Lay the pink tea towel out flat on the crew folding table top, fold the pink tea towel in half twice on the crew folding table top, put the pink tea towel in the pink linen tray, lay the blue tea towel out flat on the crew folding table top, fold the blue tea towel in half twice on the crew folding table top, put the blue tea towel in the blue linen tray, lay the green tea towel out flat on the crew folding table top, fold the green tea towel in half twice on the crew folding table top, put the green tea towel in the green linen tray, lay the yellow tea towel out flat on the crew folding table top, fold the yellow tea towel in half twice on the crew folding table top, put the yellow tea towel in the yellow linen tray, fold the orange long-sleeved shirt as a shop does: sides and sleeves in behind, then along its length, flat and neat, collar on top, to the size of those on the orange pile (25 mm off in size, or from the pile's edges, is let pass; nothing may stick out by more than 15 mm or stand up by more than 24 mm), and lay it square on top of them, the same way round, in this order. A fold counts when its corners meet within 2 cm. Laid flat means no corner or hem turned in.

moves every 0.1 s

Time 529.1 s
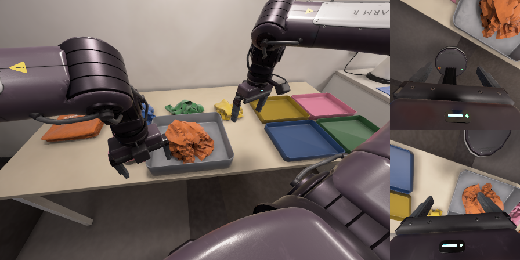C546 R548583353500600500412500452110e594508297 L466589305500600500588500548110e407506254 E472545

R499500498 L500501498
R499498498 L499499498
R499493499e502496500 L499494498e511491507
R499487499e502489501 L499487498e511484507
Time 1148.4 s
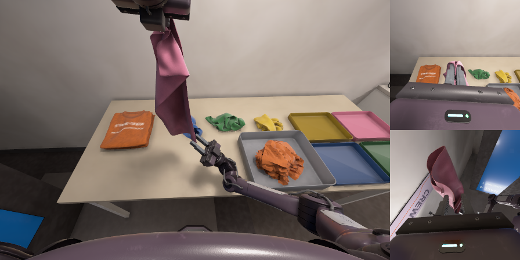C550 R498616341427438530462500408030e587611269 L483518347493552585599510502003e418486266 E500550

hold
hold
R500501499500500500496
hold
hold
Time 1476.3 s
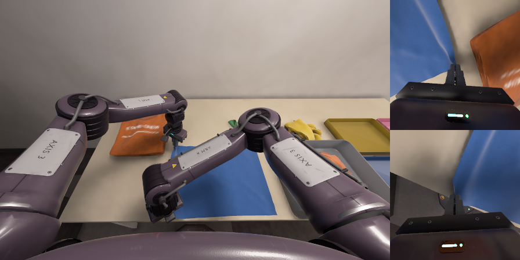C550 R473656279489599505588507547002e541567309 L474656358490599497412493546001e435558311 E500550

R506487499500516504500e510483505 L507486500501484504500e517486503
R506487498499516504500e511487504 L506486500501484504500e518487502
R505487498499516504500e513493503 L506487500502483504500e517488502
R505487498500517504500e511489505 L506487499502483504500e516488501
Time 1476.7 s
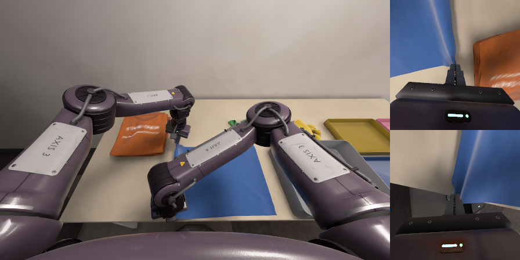C550 R475651279485599507596513524002e546563310 L477651359485599497404486522001e441553312 E500550

R506487498500517504500e508483504 L506486499501484504500e518488500
R506487498499516504500e510485503 L505485499501484504500e518488500
R505488499499515504500e511490502 L505486500501485504500e519488499
R505490499500514504500e508488502 L504489499501486504500e518491498
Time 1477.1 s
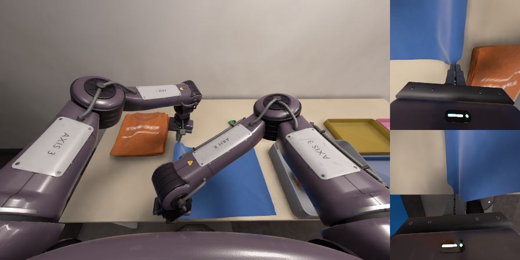C550 R478645279481597511598520500002e548558311 L479645359481598494402480499001e448548312 E500550

R504492499500510503500e504485502 L503491499501490503500e513493499
R502495498500506502500e502486501 L502495499501494501500e509495499
hold
R500501499500501500500
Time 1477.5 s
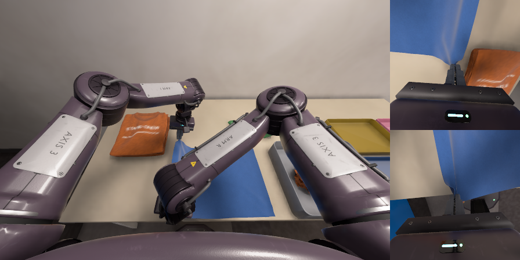C550 R479643279479597513597522492002e549553312 L479643359480598493403479491001e451546312 E500550

L500502498500500500500
hold
hold
hold
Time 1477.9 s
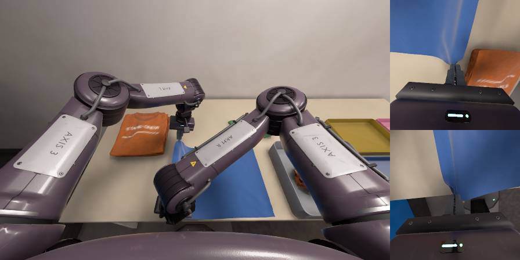C550 R479643279479597513597522492002e549554312 L479643359480598493403479491001e451546311 E500550

L499500498
R501501498
hold
hold
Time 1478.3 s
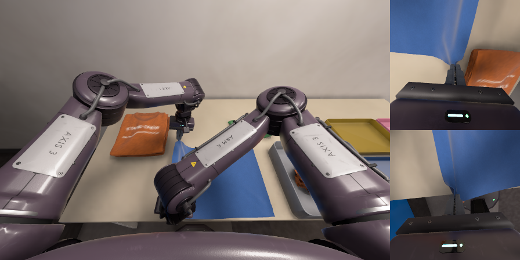C550 R479643279479597513597522492002e549554312 L479643359480598493403479491001e450546312 E500550

hold
hold
B500497500
B500489500
B500478500
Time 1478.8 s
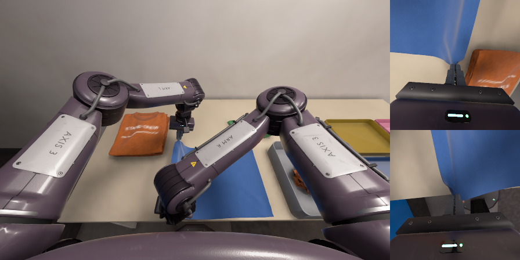C550 R479643279480597513597522492002e550554312 L480643359480598493403479491001e452546312 E500550

B500467501
B499458501
B499451500
B499445500
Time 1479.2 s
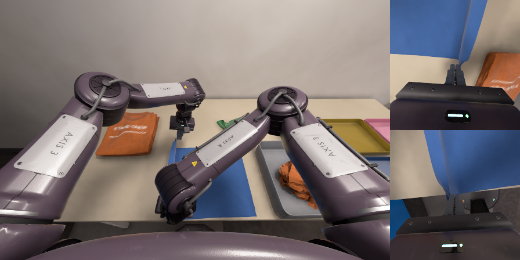C550 R479643279479597513597522492002e549554312 L480643359480598493403479491001e451546312 E500550

B500441501
B500439501
B499438500
R501501499 B499438500
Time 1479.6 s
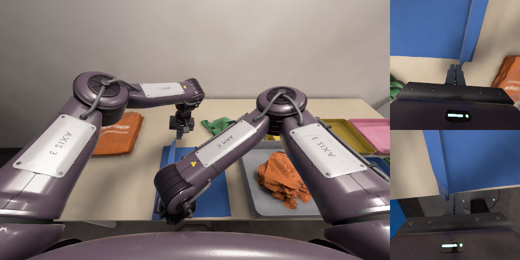C550 R479643279479597513597522492002e549554311 L479643359480598493403479491001e451546311 E500550

B500441501
B500445501
B499452500
B499460501
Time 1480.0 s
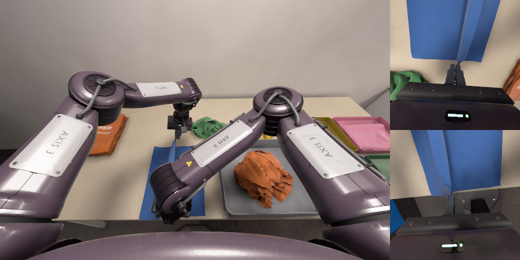C550 R475643279478597513597523492002e541553312 L475642360479597493403478491001e443545312 E500550

B500469501
B500479500
B500489499
hold
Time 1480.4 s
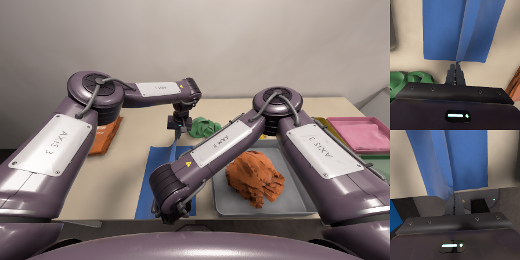C550 R475643279479597513597522492002e541553312 L475642360479598493403479491001e443545312 E500550

hold
hold
hold
hold
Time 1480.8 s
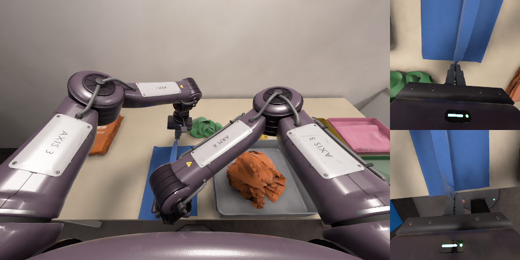C550 R476643279479597513597522492002e543553312 L476642359480598493403479491001e445545312 E500550

hold
hold
hold
L497501499
